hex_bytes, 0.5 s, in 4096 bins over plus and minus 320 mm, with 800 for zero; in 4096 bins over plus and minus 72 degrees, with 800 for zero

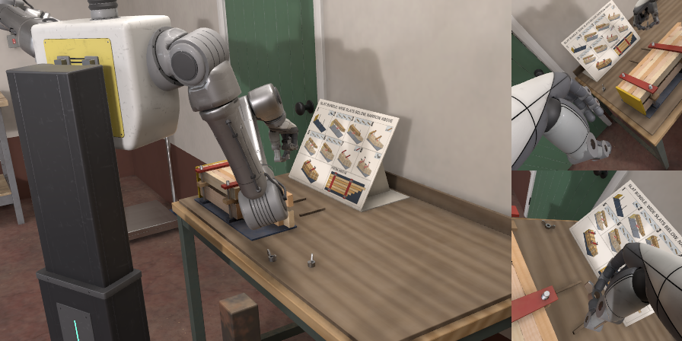R 42 532 1720, 1 100 -1, 48 0 88, 5, tips 17 36 122, 19 67 123, 7 48 70, -11 46 61. L -377 402 1985, 2 100 -10, -99 0 -14, 40, tips 14 -23 135, 24 -79 136, 6 -79 135, -11 -79 132. Base. Camera 716, -2 31 95, 100 8 0

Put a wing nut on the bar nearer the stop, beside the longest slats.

B669508387FE805892FFF8008008008008008008008008008008008008008008008008008009C7800800800800800800800800800800800800800800800
